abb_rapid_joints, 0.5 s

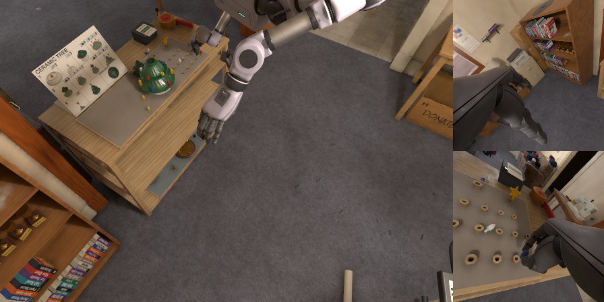R joints -54 7 103 -33 -67 129, 4 -412 927, 0 0 -100, -26 -97 0, 0, tips 14 36 124, 21 58 125, 5 45 63, -12 42 56, -28 39 52. L joints -5 128 127 86 -36 55, 488 386 1466, 0 0 -100, -100 0 0, 96, tips 15 12 123, 26 -105 124, 5 -106 125, -16 -106 122, -40 -102 103. Torso joints 802. Base. Camera 793 799 2172, -32 -39 -86, -75 66 -2
T_ROB_R: MoveAbsJ [-54.5,6.9,102.9,-33.2,-66.6,128.6], vmax, fine, tool0;
T_ROB_R: g_MoveTo 0.0;
T_ROB_R: Set_thumb [13.9,36.4,123.8];
T_ROB_R: Set_index [21.4,58.0,125.2];
T_ROB_R: Set_middle [5.0,44.7,62.7];
T_ROB_R: Set_ring [-11.7,42.2,56.4];
T_ROB_R: Set_little [-27.6,39.5,51.7];
T_ROB_L: MoveAbsJ [-5.0,128.5,127.3,86.2,-35.6,54.5], vmax, fine, tool0;
T_ROB_L: g_MoveTo 96.0;
T_ROB_L: Set_thumb [15.0,12.0,123.1];
T_ROB_L: Set_index [25.9,-105.4,124.4];
T_ROB_L: Set_middle [5.0,-106.2,125.3];
T_ROB_L: Set_ring [-16.1,-106.3,121.7];
T_ROB_L: Set_little [-39.7,-102.0,103.2];
Set_torso [801.5];
Set_base [0.0,0.0,0.0];

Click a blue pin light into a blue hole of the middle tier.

T_ROB_R: MoveAbsJ [-54.3,6.8,105.6,-33.8,-68.2,126.3], vmax, fine, tool0;
T_ROB_R: g_MoveTo 0.3;
T_ROB_R: Set_thumb [15.6,44.9,120.8];
T_ROB_R: Set_index [20.5,49.8,121.9];
T_ROB_R: Set_middle [5.0,44.7,62.6];
T_ROB_R: Set_ring [-11.6,42.3,56.3];
T_ROB_R: Set_little [-27.2,38.8,52.3];
Set_base [0.0,0.1,0.0];
